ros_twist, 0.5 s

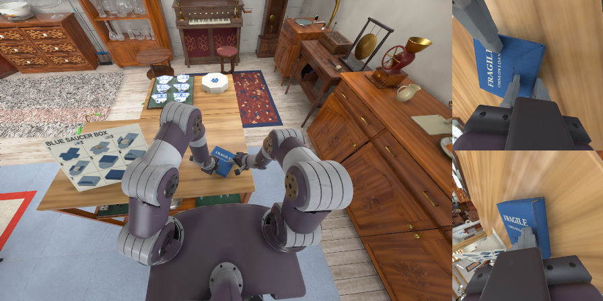R 443 -65 47, 44 59 -68, -40 -55 -73, 0. L 410 29 44, 28 -18 -94, -79 52 -33, 33. Base. Camera 11 -6 813, 55 -4 -83, -8 -100 0

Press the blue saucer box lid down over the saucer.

right_twist: {linear: {x: 0.000, y: 0.000, z: 0.000}, angular: {x: 0.00, y: 0.00, z: 0.00}}
right_gripper: {position: 0.000}
left_twist: {linear: {x: -0.013, y: 0.010, z: 0.018}, angular: {x: -0.03, y: -0.05, z: 0.00}}
left_gripper: {position: 0.033}
cmd_vel: {linear: {x: 0.000, y: 0.000}, angular: {z: 0.000}}
